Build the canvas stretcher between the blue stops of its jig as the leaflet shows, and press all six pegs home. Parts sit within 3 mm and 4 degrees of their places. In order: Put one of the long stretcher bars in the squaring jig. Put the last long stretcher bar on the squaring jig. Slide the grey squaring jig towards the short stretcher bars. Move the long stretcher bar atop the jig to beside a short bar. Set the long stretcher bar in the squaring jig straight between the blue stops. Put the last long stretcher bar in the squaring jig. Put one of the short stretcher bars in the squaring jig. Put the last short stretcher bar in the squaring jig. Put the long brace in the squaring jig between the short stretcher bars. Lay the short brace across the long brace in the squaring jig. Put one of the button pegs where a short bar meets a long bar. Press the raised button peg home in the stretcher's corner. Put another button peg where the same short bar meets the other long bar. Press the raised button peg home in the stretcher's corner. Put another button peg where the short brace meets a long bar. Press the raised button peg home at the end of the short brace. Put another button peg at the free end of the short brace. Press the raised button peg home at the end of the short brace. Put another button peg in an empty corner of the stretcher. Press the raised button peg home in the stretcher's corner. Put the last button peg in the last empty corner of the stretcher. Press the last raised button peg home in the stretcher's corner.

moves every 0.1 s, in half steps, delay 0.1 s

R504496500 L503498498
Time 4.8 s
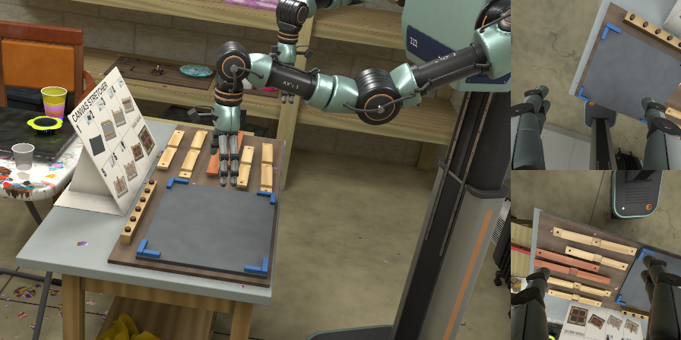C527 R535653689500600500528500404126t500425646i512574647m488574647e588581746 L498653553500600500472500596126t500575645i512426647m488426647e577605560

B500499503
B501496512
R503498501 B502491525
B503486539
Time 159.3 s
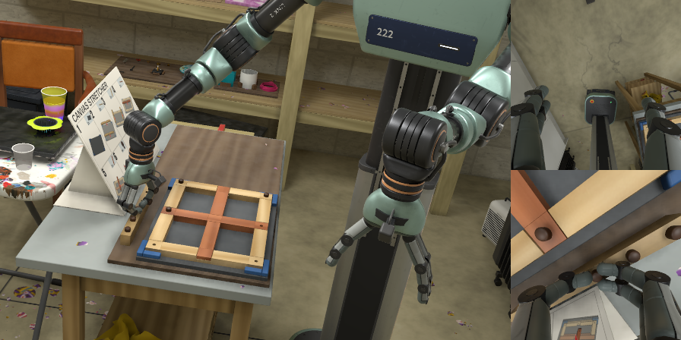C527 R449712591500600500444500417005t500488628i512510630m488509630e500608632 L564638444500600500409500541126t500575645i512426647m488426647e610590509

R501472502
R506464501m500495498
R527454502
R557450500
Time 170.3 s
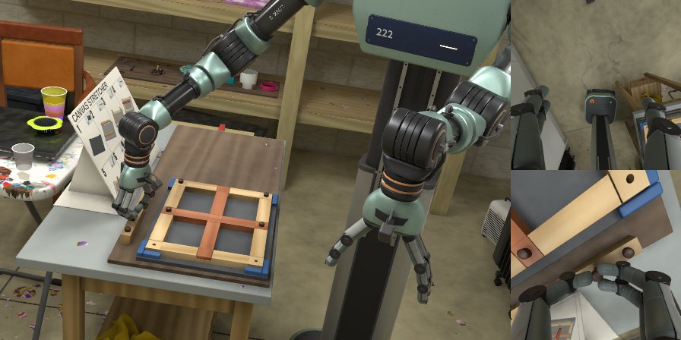C527 R448706578500600500444500417005t500488629i512510630m488509630e499609627 L564638444500600500409500541126t500575645i512426647m488426647e610590509

R538462448t500503499
R550480429i500497499
R558492419m500496499
R554496421m500496498
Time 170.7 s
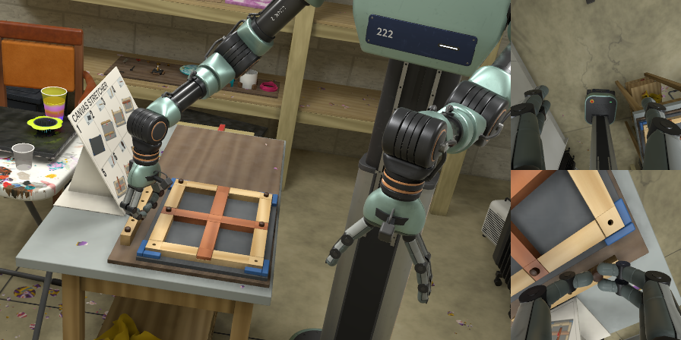C527 R457701565500600500444500417004t500488629i512510630m488509631e503613624 L565638444500600500409500541126t500575645i512426647m488426647e610590509

R547504435t500504498i500496498
R534510457
R520514480m500496498
R508514495
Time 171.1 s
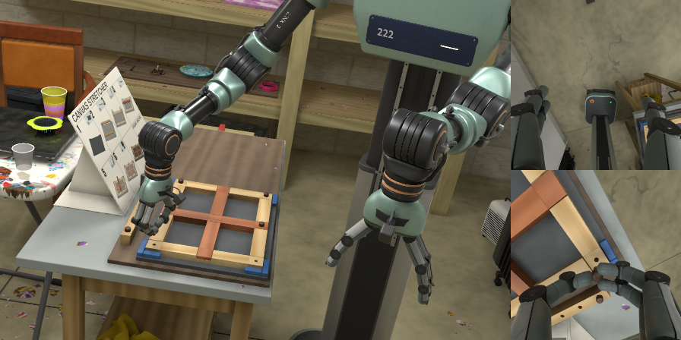C527 R464703555500600500444500417004t500488629i512510630m488509631e508617616 L565638444500600500409500541126t500575645i512426647m488426647e609590509

R501512502
R501508502
hold
Rm500495497
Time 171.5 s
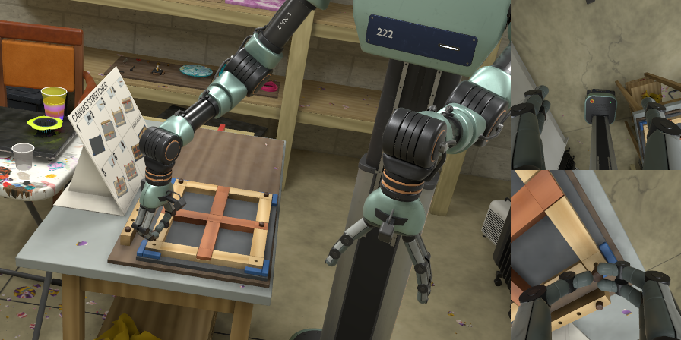C527 R464706555500600500444500417004t500488629i512510630m488509631e509618615 L564638444500600500409500541126t500575645i512426647m488426647e609590509

Ri500495498
Rt500505498
hold
hold
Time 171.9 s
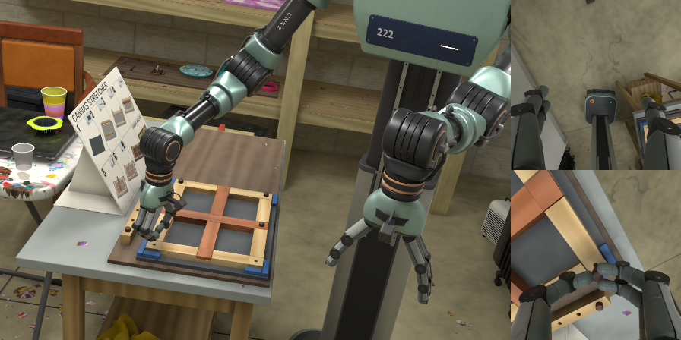C527 R464706555500600500444500417004t500488629i512509631m488509631e509618615 L565638444500600500409500541126t500575645i512426647m488426647e610590509

R501500502
R501504502
R501508502500502500500
R502510503
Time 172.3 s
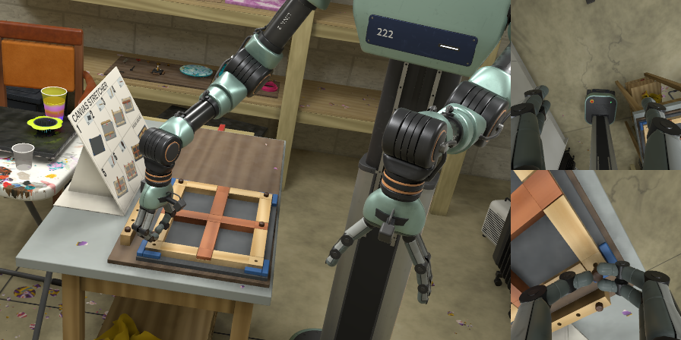C527 R464707555500600500444500417004t500488629i512509631m488509631e509618614 L565638444500600500409500541126t500575645i512426647m488426647e610590509

R501510502
R503510501
R503508501
R503496501
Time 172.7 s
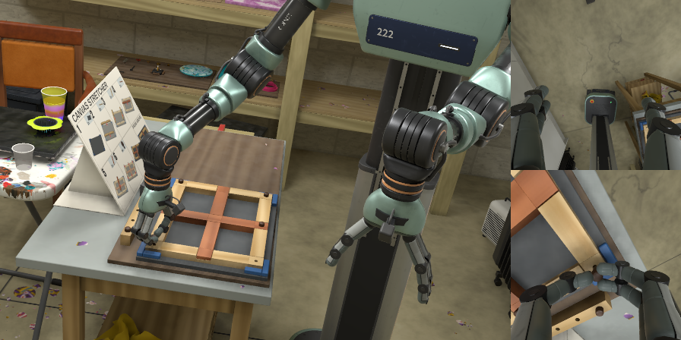C527 R464709555500600500444500417003t500488629i512509631m488509631e509618612 L565638444500600500409500541126t500575645i512426647m488426647e610590509

hold
hold
hold
hold
hold
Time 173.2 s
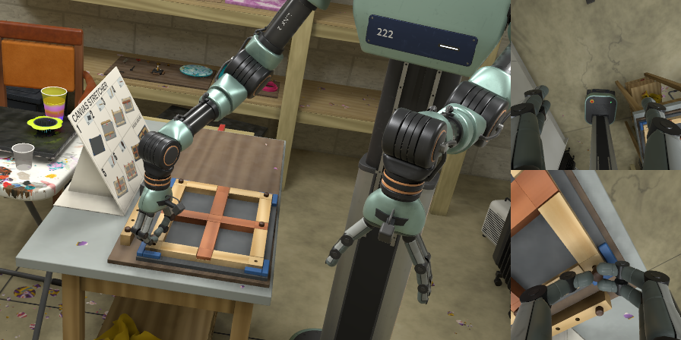C527 R464708555500600500444500417003t500488629i512509631m488509631e509618613 L564638444500600500409500541126t500575645i512426647m488426647e610590509

R504492502
R504488502
R503488501
R501494502
hold
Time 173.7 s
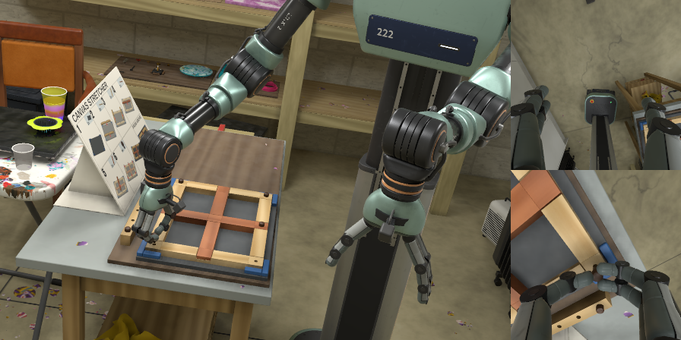C527 R464707555500600500444500417003t500488629i512509631m488509631e509618614 L564638444500600500409500541126t500575645i512426647m488426647e610590509

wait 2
R502498499
hold
R503502501
R503506501501498502500
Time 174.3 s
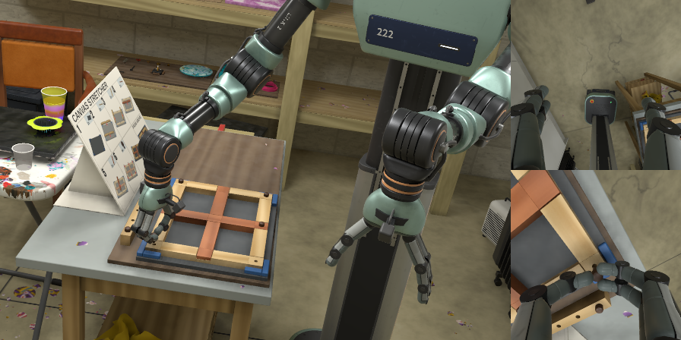C527 R464707555500600500444500417003t500488629i512509631m488509631e509618613 L564638444500600500409500541126t500575645i512426647m488426647e610590509

R503508501
R503508501
R504508502
R502506503
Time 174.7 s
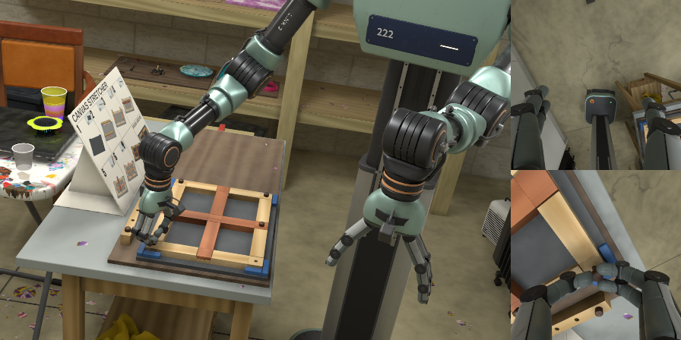C527 R464709555500600500444500417003t500489629i512509631m488509631e509619612 L565638444500600500409500541126t500575645i512426647m488426647e610590509

R502506503
R503506505
R502496503
hold
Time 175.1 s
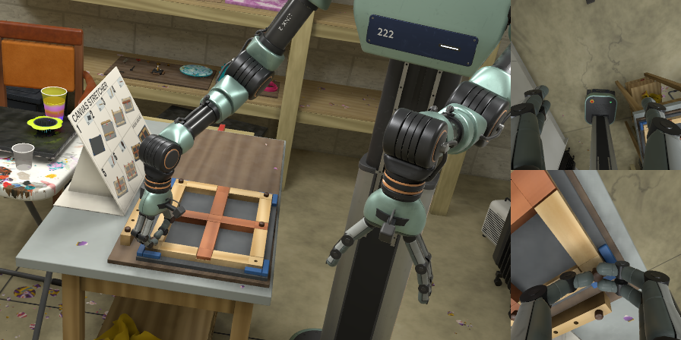C527 R464710555499600500444500417003t500489629i512509631m488509630e509619612 L565638444500600500409500540126t500575645i512426647m488426647e610590509

Rt500503499i500495497
hold
hold
hold
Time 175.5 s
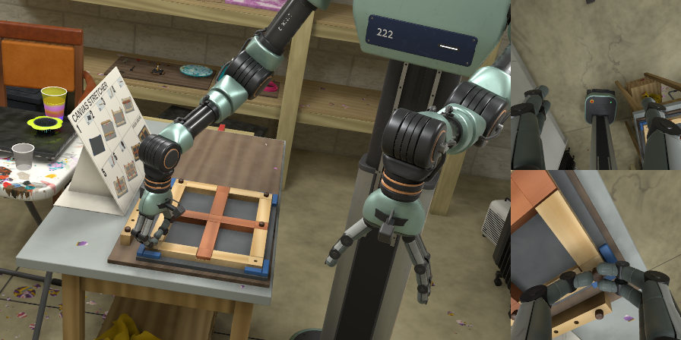C527 R464710555500600500444500417004t500488629i512509631m488509631e509619612 L564638444500600500409500541126t500575645i512426647m488426647e609590509

R504494502t500502499i500497498m500497499
Rt500501500i500499500m500499500
Rt500499500i500501500m500501500
Rt500497500i500503500m500503500
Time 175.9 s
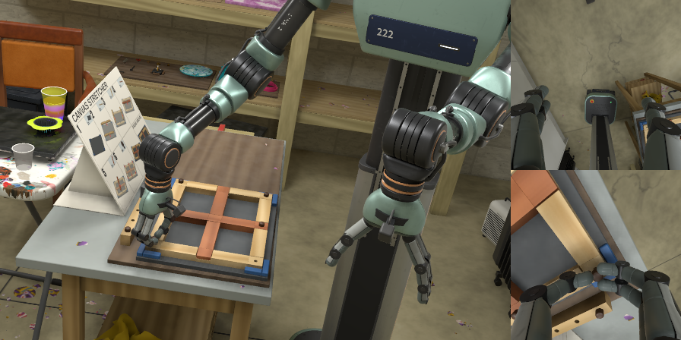C527 R464710555500600500444500417004t500488630i512510631m488509631e509619612 L564638444500600500409500541126t500575645i512426647m488426647e609590509

Rt500496499i500504499m500504499
R501492502t500494499i500507499m500508499
R501480502t500496500m500506500
R503470501i500504500m500504500
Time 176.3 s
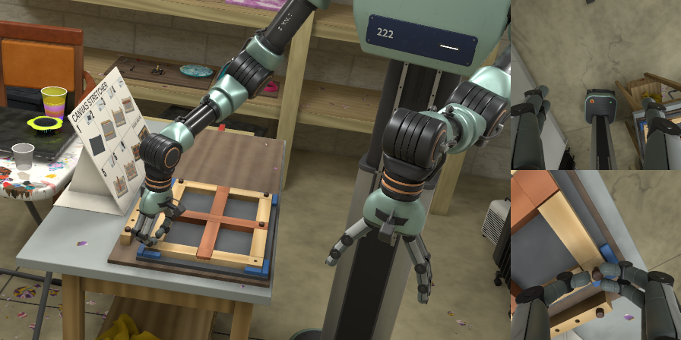C527 R464709555499600500444500417015t500483629i512515630m488515630e509618613 L565638444500600500409500541126t500575645i512426647m488426647e610590509

R501476497
R497488492
R492496484
R490500480
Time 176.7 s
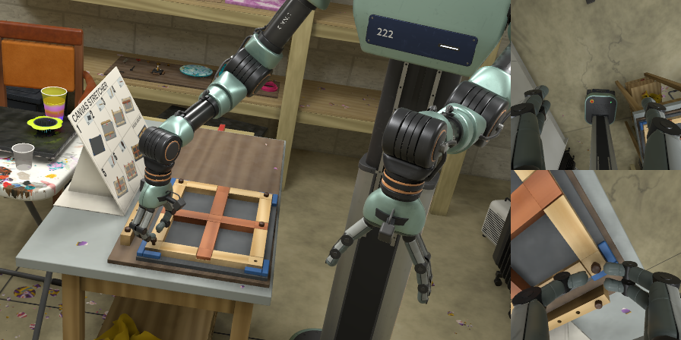C527 R463705554499600500444500417019t500481629i512517630m488517631e508618612 L565638444500600500409500541126t500575645i512426647m488426647e610590509

R493508485
R500516496
R504516502
R505514504
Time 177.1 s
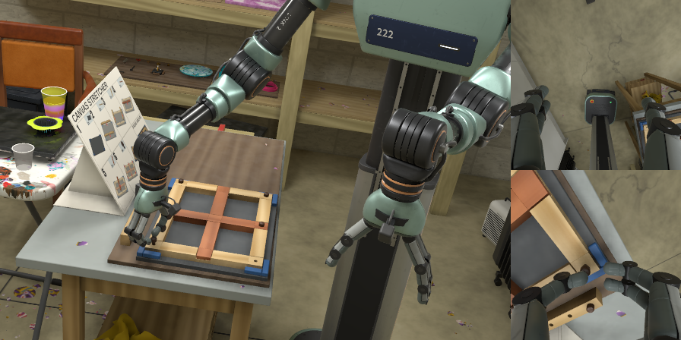C527 R462708551500600501444500417018t500482629i512517630m488517631e508618608 L564638444500600500409500540126t500575645i512426647m488426647e610590509

R506518506
R506522506t500499501
R506526506
R503528505t500497504
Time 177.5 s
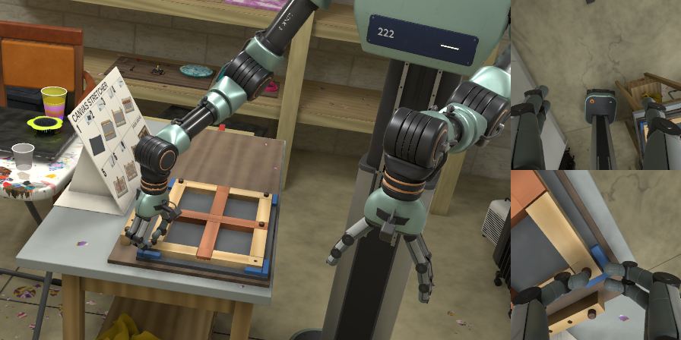C527 R463710552499600501444500417017t500483626i512517630m488517631e509618607 L565638444500600500409500541126t500575645i512426647m488426647e609590509

R502522503t500497505
Rt500496507
Rt500495508
Rt500494509
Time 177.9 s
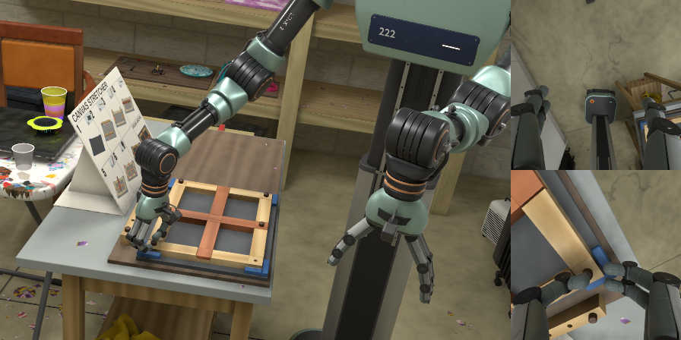C527 R463712553499600501444500417016t500484625i512517630m488517631e509618606 L565638444500600500409500541126t500575645i512426647m488426647e610590509

R504516502t500494510
R502500503t500493510
R503484505t500493510
R503470505t500493508
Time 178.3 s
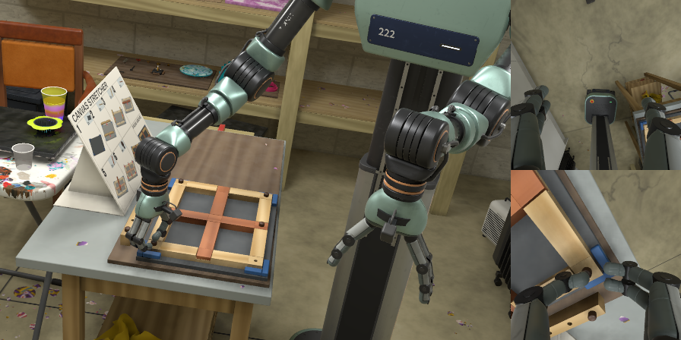C527 R462710552500600501445500417018t500482631i512517630m488517631e509618608 L565638444500600500409500540126t500575645i512426647m488426647e610590509

R501458509t500494505
R485458521t500500498
R465468538t500504495
R445484551t500504494
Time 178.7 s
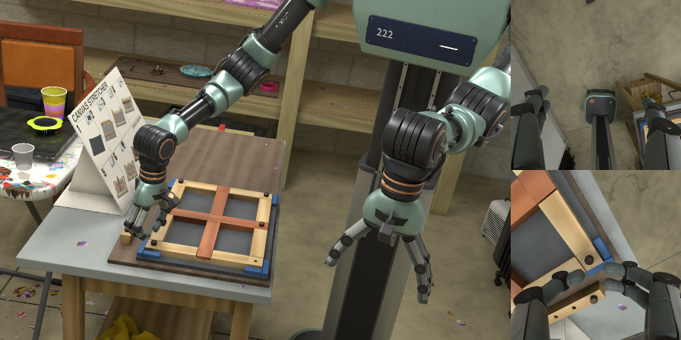C527 R459703556499600500444500417022t500479633i512517630m488517631e505616615 L565638444500600500409500541126t500575645i512426647m488426647e609590509

R434496556
R445508549
R462512533
R483514518
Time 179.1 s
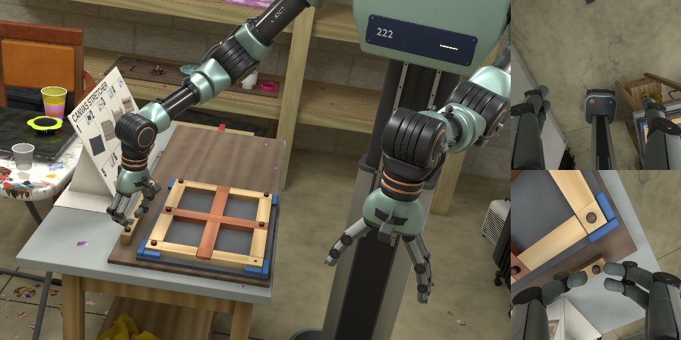C527 R447704566500600500444500417019t500481629i512517630m488517631e499612616 L564638444500600500409500541126t500575645i512426647m488426647e610590509

R497512507
R504508502
R504506502
hold
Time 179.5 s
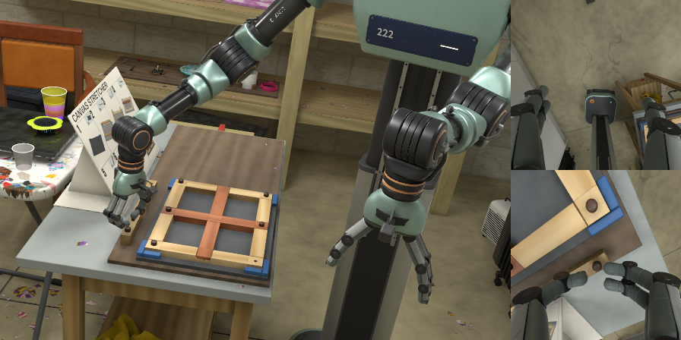C527 R447707567500600500444500417019t500481629i512517630m488517631e499612615 L565638444500600500409500540126t500575645i512426647m488426647e610590509

hold
hold
hold
R504510500498502501500
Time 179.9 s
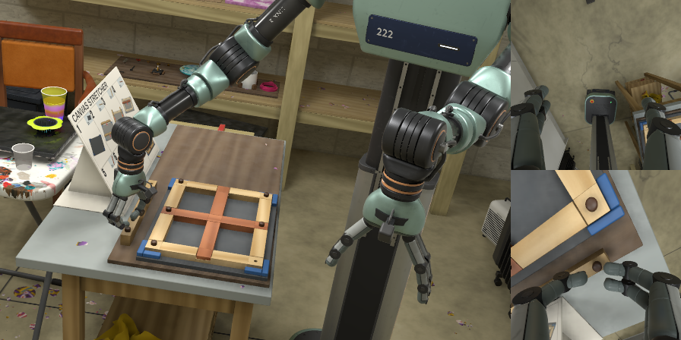C527 R446707567500600500444500417019t500481629i512517630m488517631e499612615 L564638444500600500409500541126t500575645i512426647m488426647e610590509

R504522500
R504526500
R504522500t500504500i500496500m500496500
R503512501500500500500i500495500m500495500
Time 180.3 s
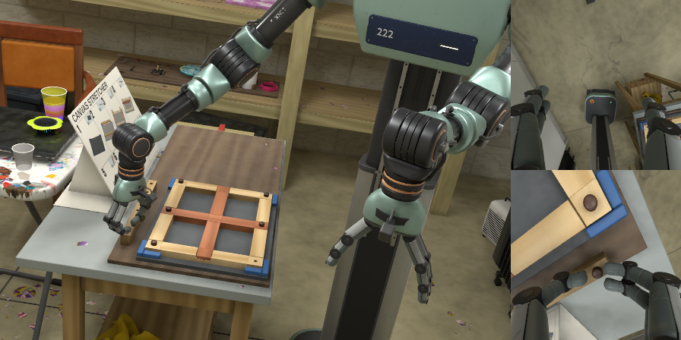C527 R447712566499600500444499417018t500482629i512517630m488517631e500613611 L564638444500600500409500541126t500575645i512426647m488426647e610590509

R504504502t500504500m500495500
Rt500503500i500495500m500495500
R504500502t500503500i500495500m500495500
Rt500503500m500495500
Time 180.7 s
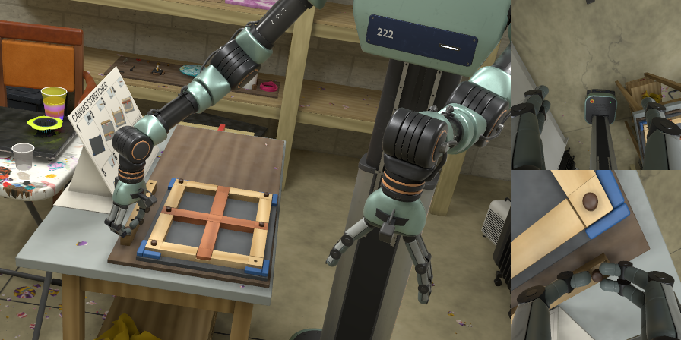C527 R447713567500600500444499417007t500486629i512511630m488511630e500613610 L565638444500600500409500541126t500575645i512426647m488426647e610590509

Rt500503500i500495500m500495500
Rt500500499i500499500m500500499
Rt500502499i500499499m500499499
Rt500504497i500498498m500497498
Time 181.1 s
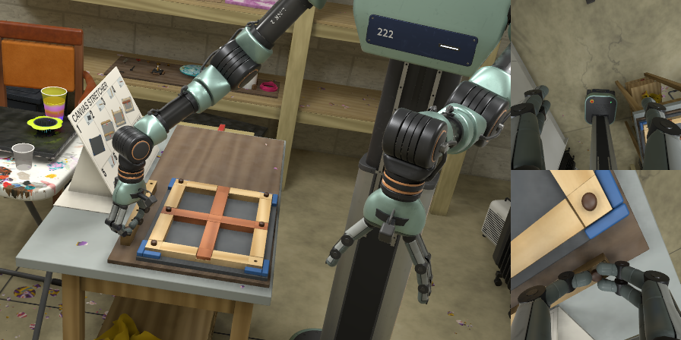C527 R447713566499600500444499417006t500486629i512509630m488509630e500613610 L565638444500600500409500541126t500575645i512426647m488426647e610590509

R504498502
R504492502t500505498i500496498m500496498
R504482502
R504472502m500495498
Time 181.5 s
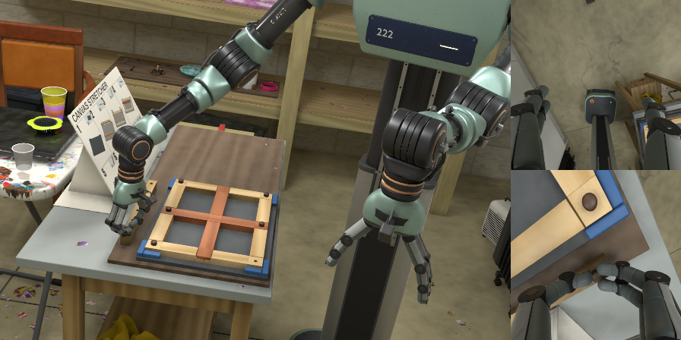C527 R447712566500600500444499417004t500488629i512509630m488509630e500613611 L564638444500600500409500541126t500575645i512426647m488426647e610590509

R507464500
R528454496i500495498
R556446488
R591460483
